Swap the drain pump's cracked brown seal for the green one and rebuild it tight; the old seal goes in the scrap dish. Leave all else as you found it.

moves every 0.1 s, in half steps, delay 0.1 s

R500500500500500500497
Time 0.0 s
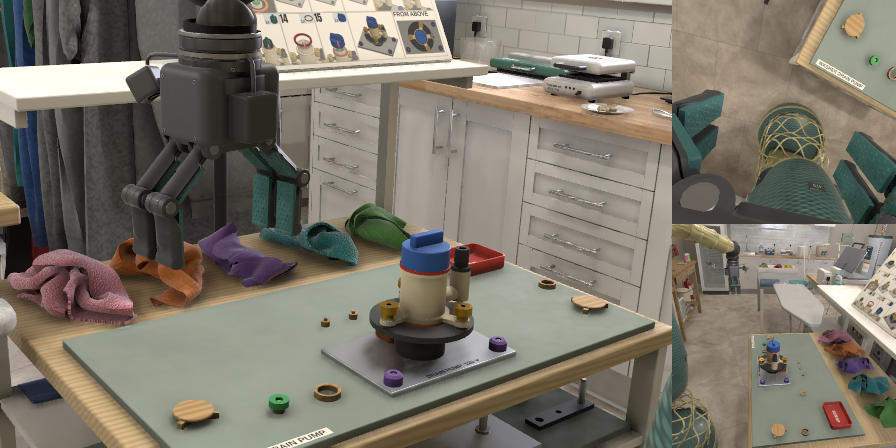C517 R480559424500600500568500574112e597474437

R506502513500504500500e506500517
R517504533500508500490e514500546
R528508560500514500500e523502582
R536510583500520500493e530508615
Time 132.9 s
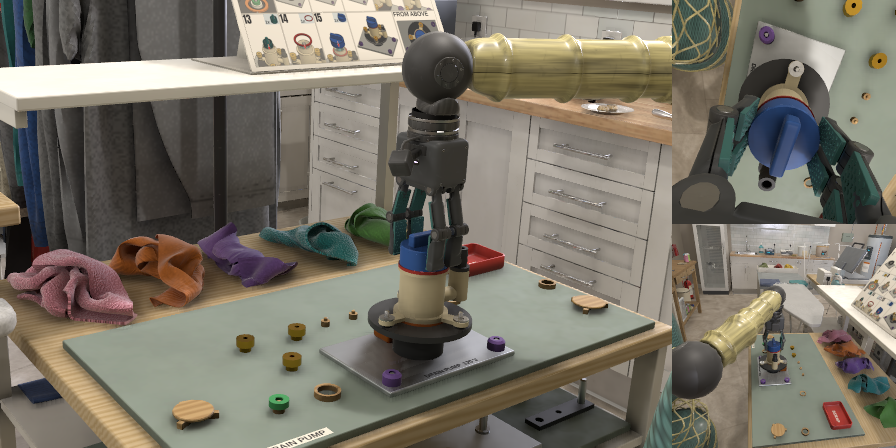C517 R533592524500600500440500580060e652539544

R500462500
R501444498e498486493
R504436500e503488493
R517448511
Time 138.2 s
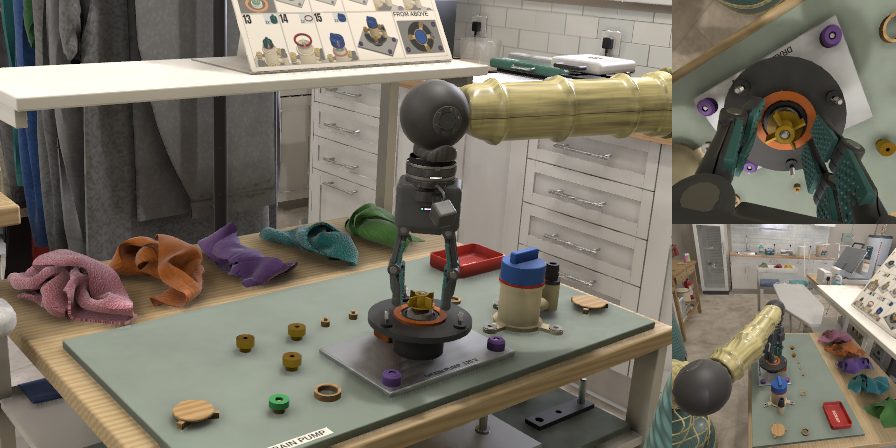C517 R533606524500600500401500514049e651549549

R500500500500500500460
R500500500500500500460
R500500500500500500469
hold
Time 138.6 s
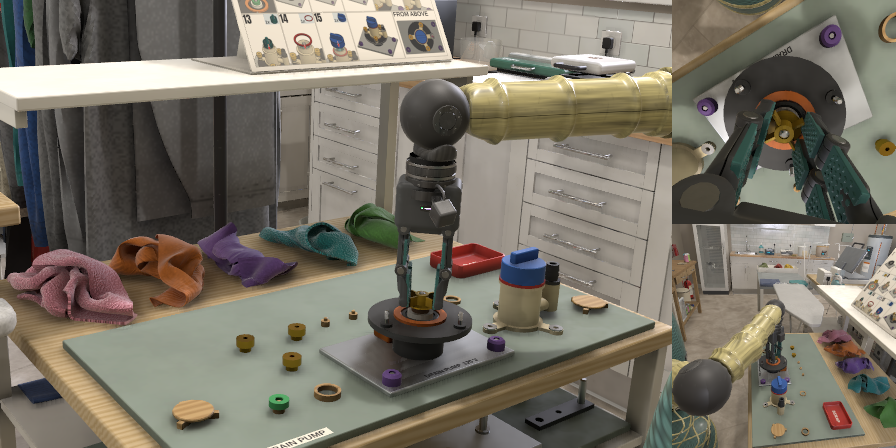C517 R533606524500600500401500514030e651549549

hold
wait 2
R497500497504500495500
R495500496507500492500
R495500496508500490500
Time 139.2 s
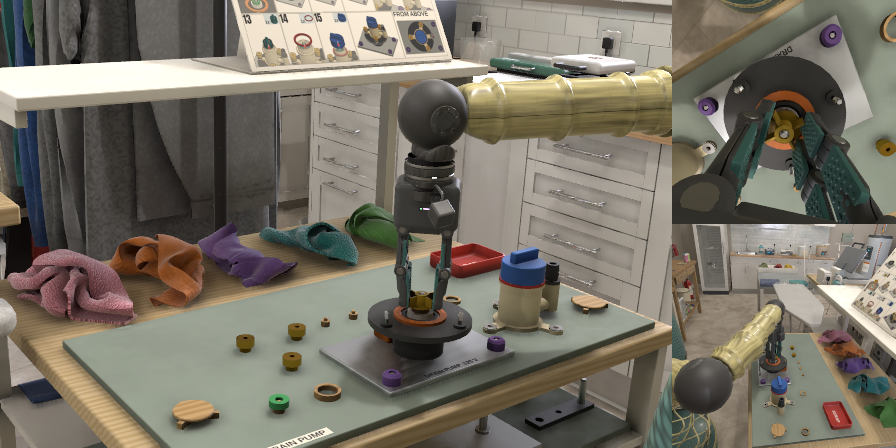C517 R533606524503600502401502514030e649547549

R497500497506500490500
R499498497
R499494497
R501492498
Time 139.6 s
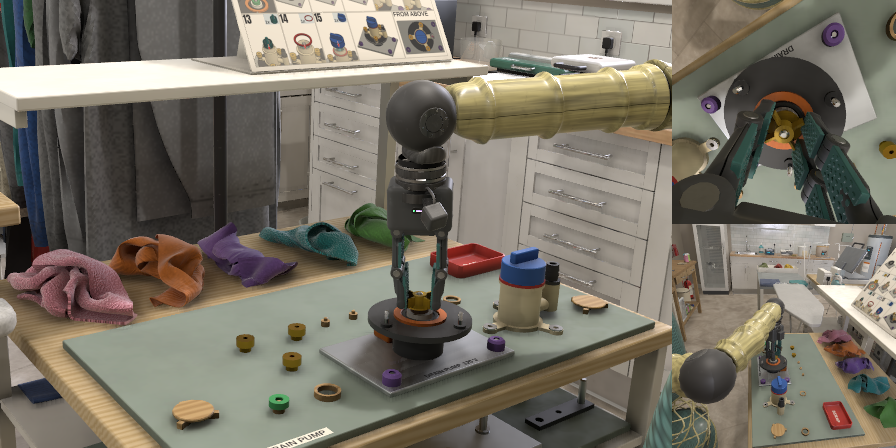C517 R532606524506600504401505514030e646545548

R501488498
R499490497
R500494500499500502500
R502494501496500505500
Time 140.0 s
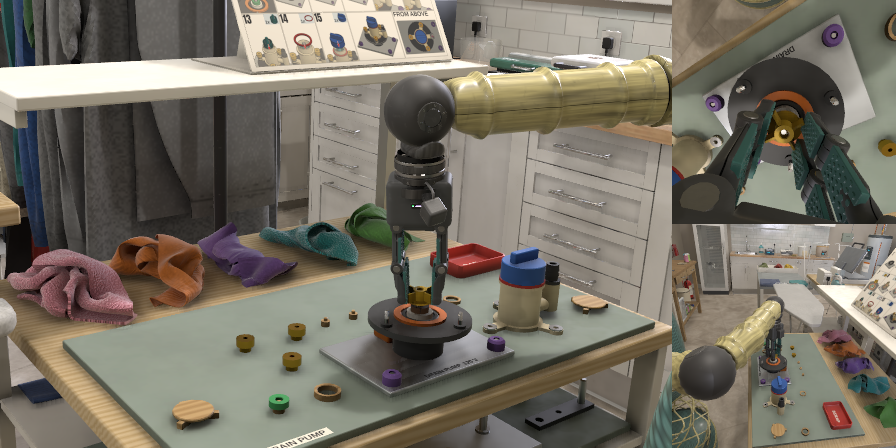C517 R532604523507600505401506514030e646544548

R504494501494500509500
R504496501494500509500
R502496501494500509500
R500498500
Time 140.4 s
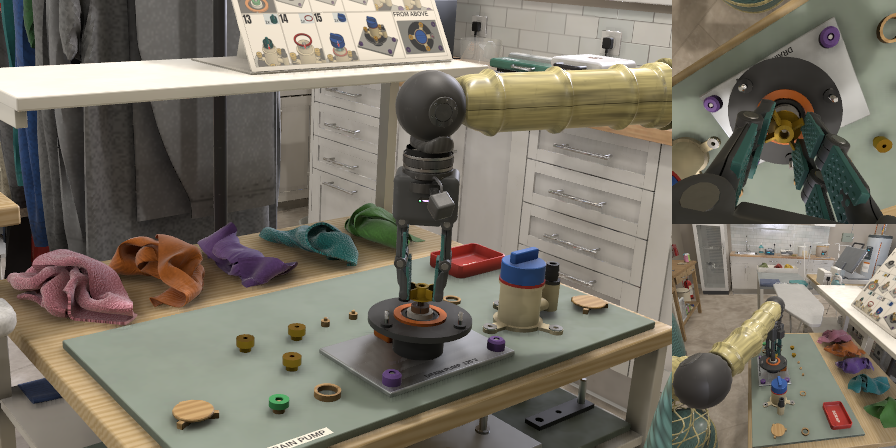C517 R533603524501600501401500514030e650546548

hold
hold
hold
R500480500
R499460502e501492496
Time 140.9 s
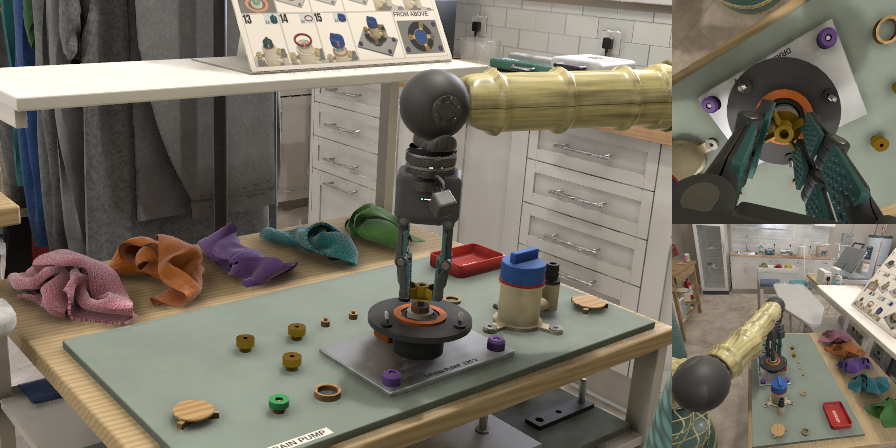C517 R533603524500600500401500514030e651546548

R490456509500498500500e493492497
R479468520
R462492537500494500500
R449516549500492500500
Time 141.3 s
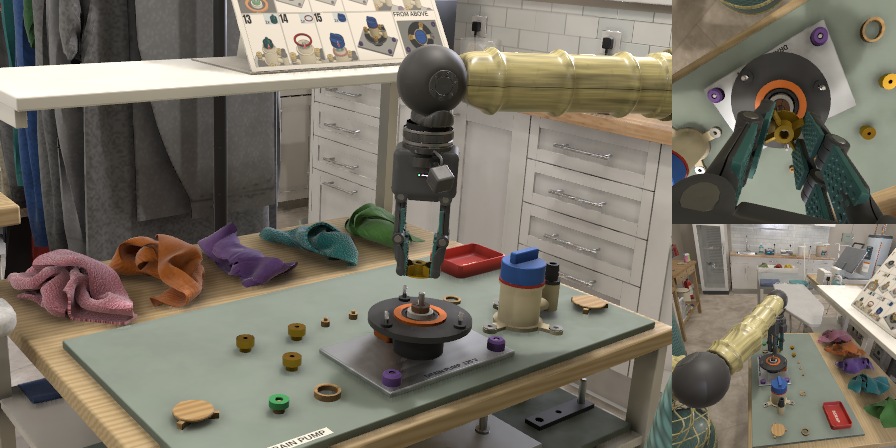C517 R530595527500600500401500513030e647544548

R439532558500490500500e446512511
R432536563502490501500e441516513
R431540565502490501500e437516512
R431540565502490501500e439516508
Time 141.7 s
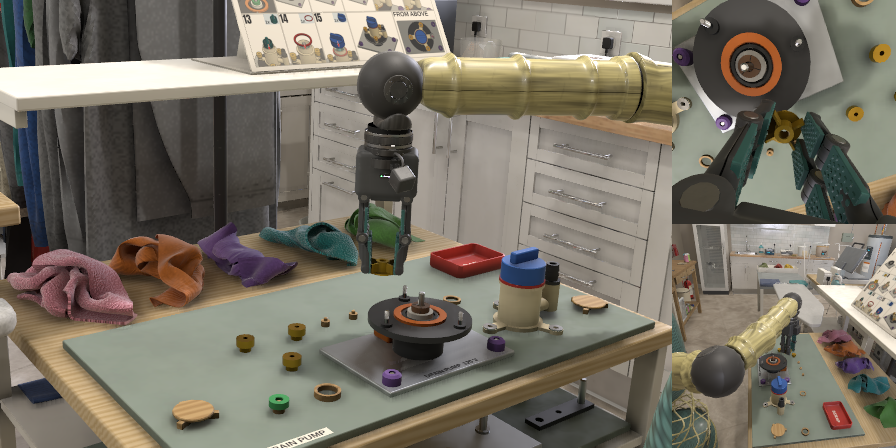C517 R517601540501600499400501505030e635547550

R433542566502490501500e439520508
R434544564501490503500e439520506
R438548559501490503500e442522505
R448550550504492501500e448526505
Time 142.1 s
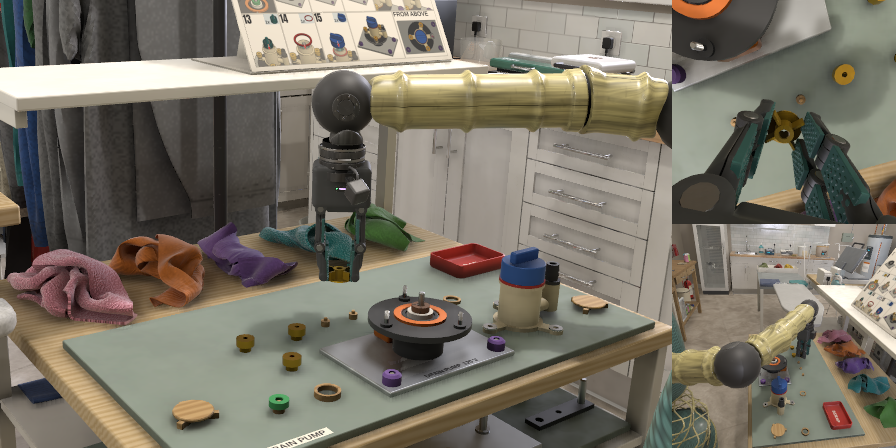C517 R503610554501600499400501498030e621551551

R468552532
R486552514501498503500
R497544503
R497530501502500501519
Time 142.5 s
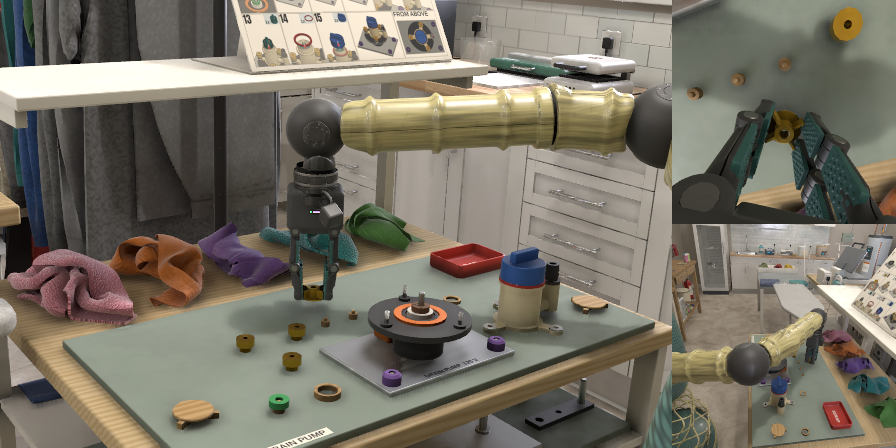C517 R497622560500600500400500495030e617556553

R498516499
R499506497500500500500
R501500498
hold
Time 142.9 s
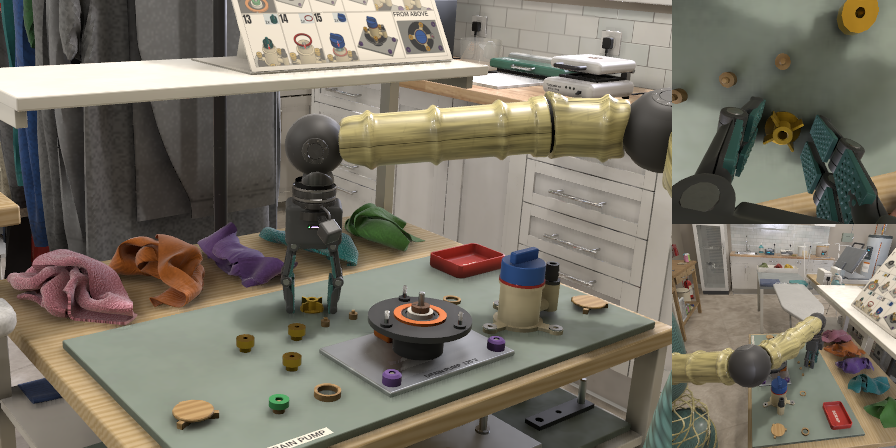C517 R496625560500600500400500495049e616556553

hold
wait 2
R501478498e503496499
R502454494500502500500e501488496
R510440487500510500500e512474492
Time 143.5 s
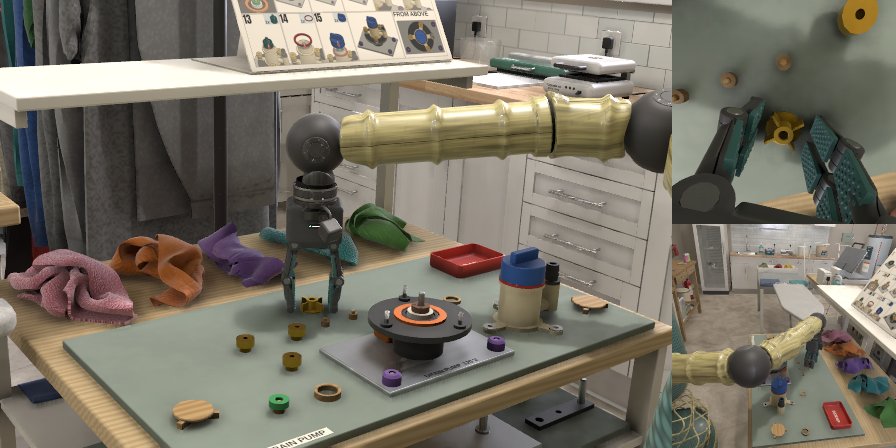C517 R497622560500600500400500495049e617555552

R520438476500522500497e523470492
R539446462500540500500e540470492
R555458447500556500496e556468490
R567462434500566500500e565468489
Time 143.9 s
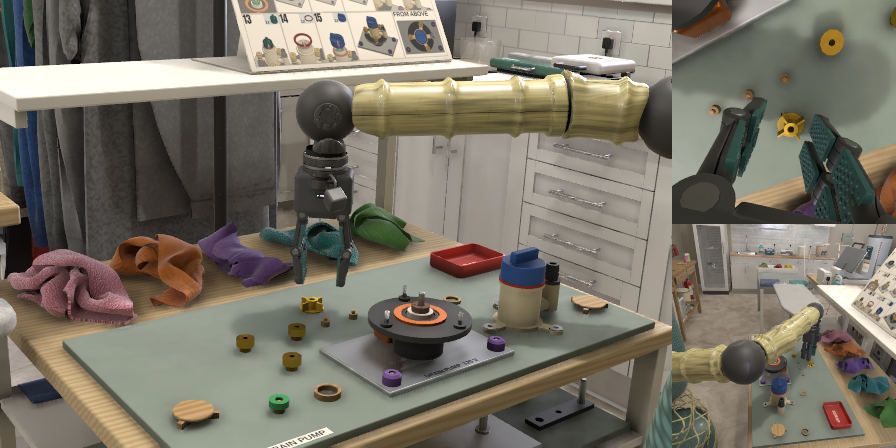C517 R503610554500600500402500517044e625548551

R572460427498570499497e567468488
R572462427498570499500e566468485
R570464431498570499497e563470482
R567464434499570497500e559472480
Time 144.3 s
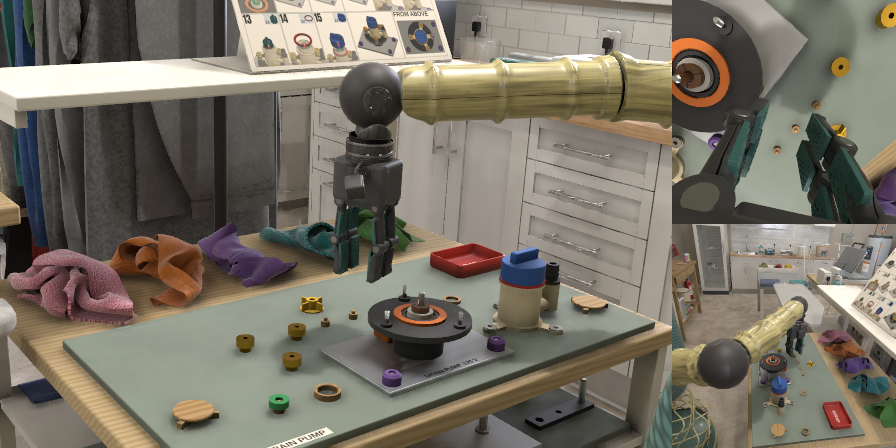C517 R518602539499600501423499564038e640542547

R564466437499566497500
R554474446498554499500
R541486460498540499500
R525508475496524499500
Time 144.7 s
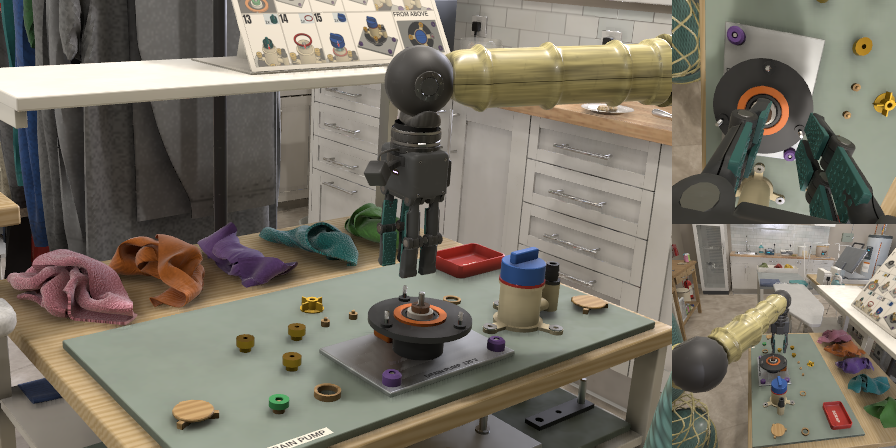C517 R531596526499600501458499591037e651537543

R511522489498512499503
R503518497499504497503
R501506498499502497503
R499500497500500500496
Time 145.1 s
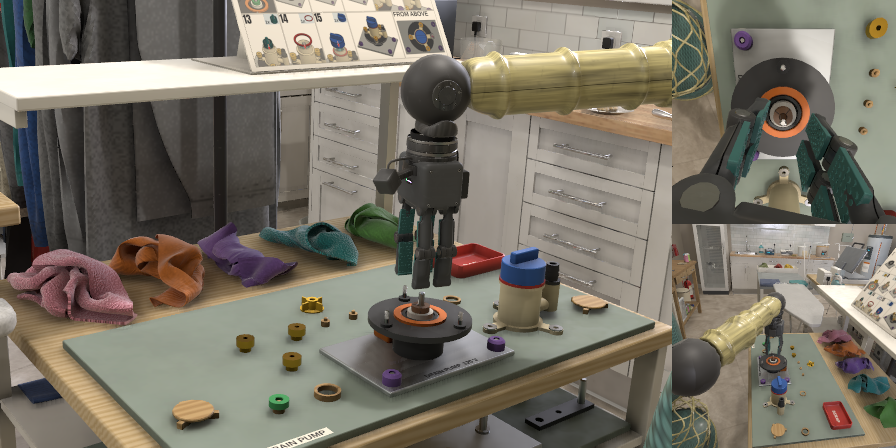C517 R533599524500600500465500594040e652537543

hold
hold
hold
hold
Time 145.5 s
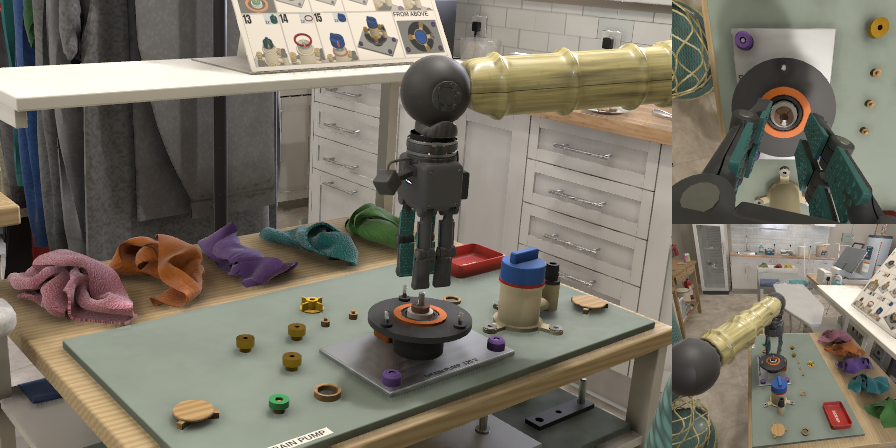C517 R533599524500600500465500594036e652537543

R501514498e500512506
R501528498
R501534498
R501532498
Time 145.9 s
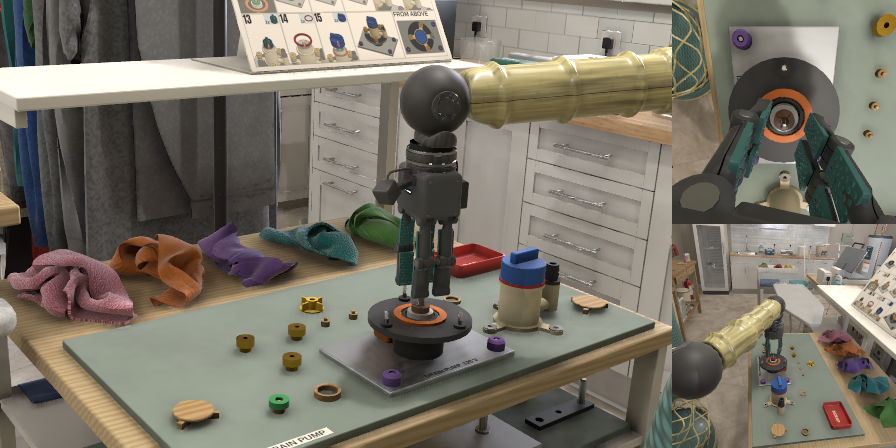C517 R533603524500600500465500594036e652540545

R501528498
R500524500
hold
hold
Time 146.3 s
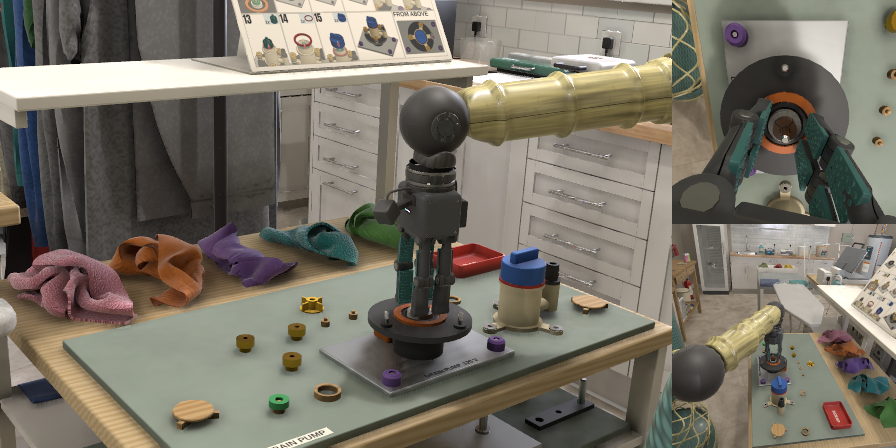C517 R533609524500600500465500594036e651541545

R499498497500500500480
hold
hold
hold
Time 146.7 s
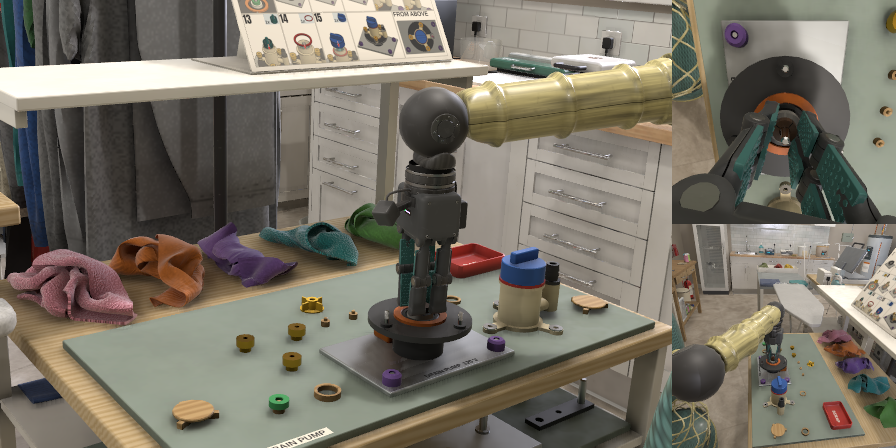C517 R533608524500600500465500594020e651541545

hold
hold
R498478499
R497456501e501492496
R499442502500502500500
